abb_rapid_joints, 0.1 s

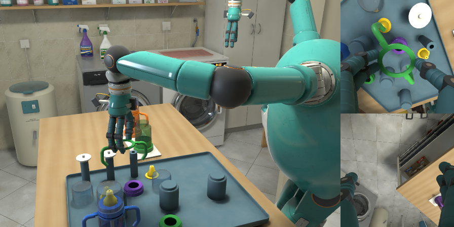R joints 0 136 38 107 138 -92 -51, 336 -284 338, 0 0 -100, 0 100 0, 126, tips 0 -75 146, 12 74 147, -12 74 147. L joints 86 86 -65 79 -81 95 -71, 493 472 167, -1 1 -100, 9 -100 -1, 54, tips 0 36 145, 12 -35 147, -12 -35 147. Torso joints 468. Base. Camera 87 1192 580, 32 -87 -37, -94 -35 0
T_ROB_R: MoveAbsJ [-0.1,135.8,38.2,106.9,138.2,-92.2,-51.1], vmax, fine, tool0;
T_ROB_R: g_MoveTo 126.1;
T_ROB_R: Set_thumb [0.0,-74.9,145.6];
T_ROB_R: Set_index [11.5,73.6,146.7];
T_ROB_R: Set_middle [-11.5,73.6,146.7];
T_ROB_L: MoveAbsJ [85.6,85.7,-65.2,79.1,-81.4,95.4,-70.9], vmax, fine, tool0;
T_ROB_L: g_MoveTo 54.2;
T_ROB_L: Set_thumb [0.0,36.0,145.3];
T_ROB_L: Set_index [11.5,-35.3,146.6];
T_ROB_L: Set_middle [-11.5,-35.2,146.6];
Set_torso [468.1];
Set_base [0.0,0.0,0.0];

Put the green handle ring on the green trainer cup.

T_ROB_L: MoveAbsJ [90.4,81.4,-67.0,81.2,-80.9,97.0,-63.7], vmax, fine, tool0;
T_ROB_L: g_MoveTo 39.7;
T_ROB_L: Set_thumb [0.0,24.2,143.4];
T_ROB_L: Set_index [11.5,-25.6,145.5];
T_ROB_L: Set_middle [-11.5,-26.6,145.5];
Set_base [0.0,-0.2,0.0];
